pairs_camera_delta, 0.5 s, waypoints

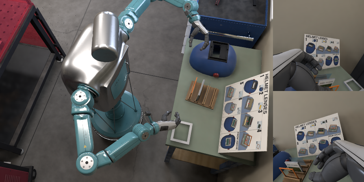R 191 118 1255, 36 -52 77, 92 34 -20, 19, tips 16 29 125, 21 64 125, 4 64 125. L 332 -246 1326, -30 93 19, -92 -34 20, 46, tips 15 -16 125, 21 -78 126, 4 -76 125. Base. Camera 2244, -6 -40 -91

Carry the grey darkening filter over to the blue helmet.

R: position x=+82 y=-15 z=+56 rotation rx=+10.3 ry=+4.2 rz=-1.9 grip=+1 thumb thumb_x=+0 thumb_y=+0 thumb_z=+0 | L: position x=+33 y=+51 z=+5 rotation rx=-8.5 ry=-2.6 rz=+1.9 grip=-18 thumb thumb_x=+0 thumb_y=-9 thumb_z=-1 index index_x=+0 index_y=+11 index_z=-1 middle middle_x=+0 middle_y=+7 middle_z=-1
